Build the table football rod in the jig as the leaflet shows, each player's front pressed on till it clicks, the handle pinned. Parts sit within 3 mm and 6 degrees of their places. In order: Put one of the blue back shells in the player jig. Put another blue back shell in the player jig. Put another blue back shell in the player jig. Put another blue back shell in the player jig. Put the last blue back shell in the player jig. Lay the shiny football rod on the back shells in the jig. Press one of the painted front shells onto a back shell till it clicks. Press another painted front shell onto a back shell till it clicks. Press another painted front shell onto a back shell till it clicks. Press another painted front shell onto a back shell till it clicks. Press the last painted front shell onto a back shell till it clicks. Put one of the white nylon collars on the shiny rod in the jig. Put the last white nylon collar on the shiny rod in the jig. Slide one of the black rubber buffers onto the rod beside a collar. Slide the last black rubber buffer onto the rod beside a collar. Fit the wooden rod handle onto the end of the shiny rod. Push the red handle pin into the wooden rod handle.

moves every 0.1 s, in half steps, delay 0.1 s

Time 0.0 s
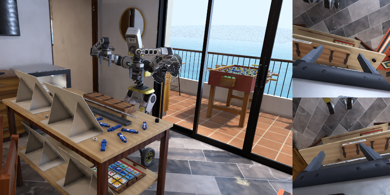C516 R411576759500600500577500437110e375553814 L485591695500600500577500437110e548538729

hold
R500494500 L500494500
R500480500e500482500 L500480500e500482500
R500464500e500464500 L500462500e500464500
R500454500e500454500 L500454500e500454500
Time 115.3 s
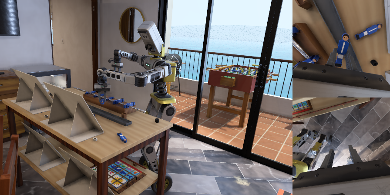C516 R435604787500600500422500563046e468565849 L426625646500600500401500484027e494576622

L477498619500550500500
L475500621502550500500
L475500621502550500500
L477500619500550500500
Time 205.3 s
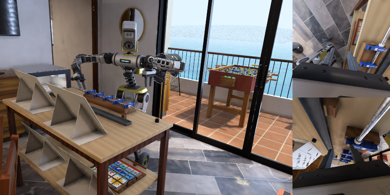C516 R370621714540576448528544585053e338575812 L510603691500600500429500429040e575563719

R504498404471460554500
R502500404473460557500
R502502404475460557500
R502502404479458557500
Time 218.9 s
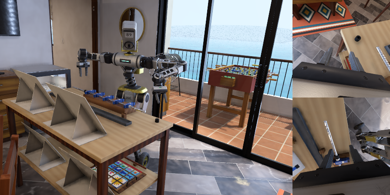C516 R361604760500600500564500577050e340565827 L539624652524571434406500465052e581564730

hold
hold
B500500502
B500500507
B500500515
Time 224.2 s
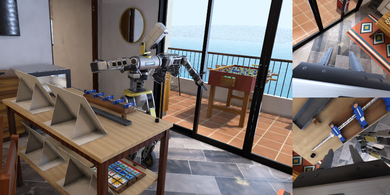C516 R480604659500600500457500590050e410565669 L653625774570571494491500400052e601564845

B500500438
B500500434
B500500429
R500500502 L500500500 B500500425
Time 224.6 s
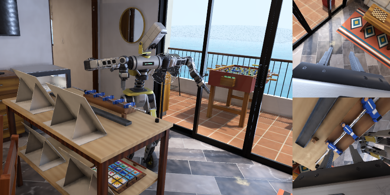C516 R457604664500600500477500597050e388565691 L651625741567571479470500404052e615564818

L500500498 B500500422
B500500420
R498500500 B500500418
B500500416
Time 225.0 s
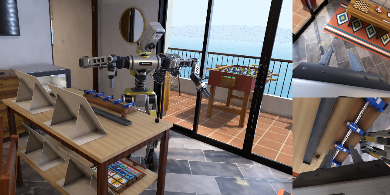C516 R433604676500600500500500600050e373565719 L640625705560571464449500414052e624564788

B500500415
B500500415
B500500415
B500500415
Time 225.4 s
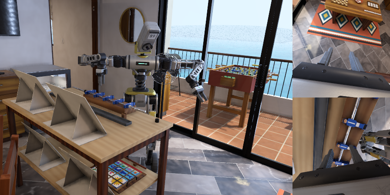C516 R411604695500600500526500597050e364565752 L619625670549571450429500430052e624564754

B500500417
B500500419
B500500422
B500500425
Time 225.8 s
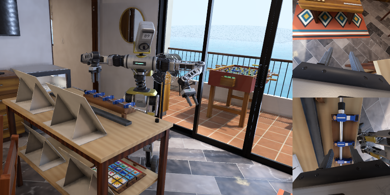C516 R397604715500600500546500589050e363565776 L594625645537571440415500447052e619564730

B500500428
B500500432
B500500437
B500500442
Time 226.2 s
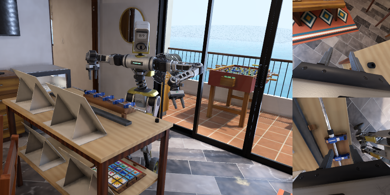C516 R388604737500600500564500577050e368565805 L565625627523571434406500467052e607564704

R502500498 B500500448
L502500500 B500500454
B500500460
B500500466
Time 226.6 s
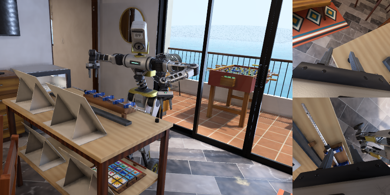C516 R384604754500600500575500566050e375565824 L541624617513571431402500482052e596564687

B500500472
L502500502 B500500479
B500500486
R500500498 L502500500 B500500494
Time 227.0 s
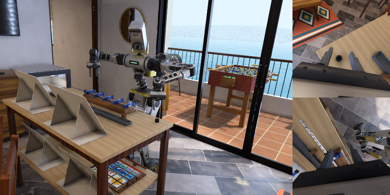C516 R383604764500600500581500559050e380565834 L528624614507571430400500491052e588564679

hold
hold
hold
hold
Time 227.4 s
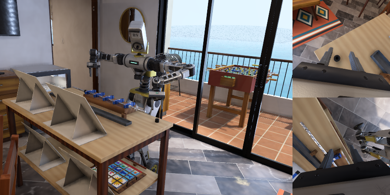C516 R383604765500600500582500558050e381565835 L527625614506571430400500492052e588564678

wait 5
L502528500
L504556502500498500500
L504574502500496500500
L504576502
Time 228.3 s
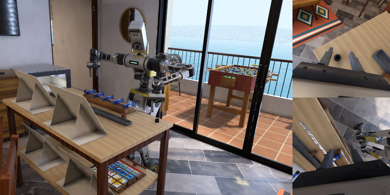C516 R383604765500600500582500558050e380565835 L527630614506571430400500491052e586565677

L502566502
L502548502
L502524502
L502508500
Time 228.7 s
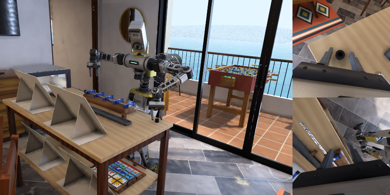C516 R383604765500600500582500558050e381565835 L528644614507571430400500490052e583568672

hold
hold
L498498500500500500460
L498498500500500500460
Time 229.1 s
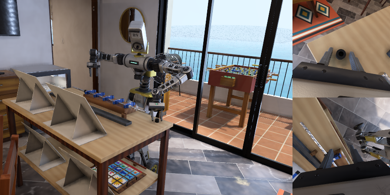C516 R383604765500600500582500558050e381565835 L528645614507571430401500490050e582568672

L500500500500500500460
L500500500500500500490
L500500500500500500490
L500500500500500500490
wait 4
L500476500
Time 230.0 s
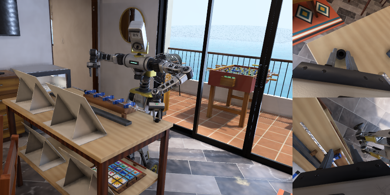C516 R383604765500600500582500558050e381565835 L528645614507571430401500490028e582568672

L498454500506498504500
L494454502523492519500
L486468501540486536500
L480478501552482543500
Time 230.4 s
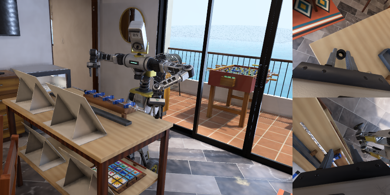C516 R383604765500600500582500558050e380565835 L527637614502579439401492485028e585566675

L478482503556480543500
L476482505556480541500
L476482507558478537500
L476482507560478536500
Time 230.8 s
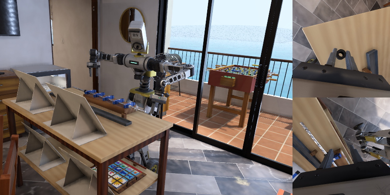C516 R383604765500600500582500558050e380565835 L522633615482595473411472464028e586564676

L476480507562478534500
L478478507564478530500
L478476507565480526500
L478474505565482524500
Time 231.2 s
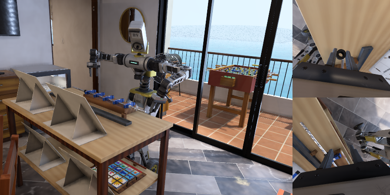C516 R383604765500600500582500558050e381565835 L517628616459589517427479435028e577568667

L480474505563482520500e442514457
L484478503551486515500
L490482499535490510500
L496492502520496503500
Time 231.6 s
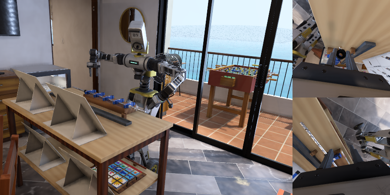C516 R383604765500600500582500558050e381565835 L514623616446572543436498423028e566571660

hold
L500500500500500500500
hold
hold
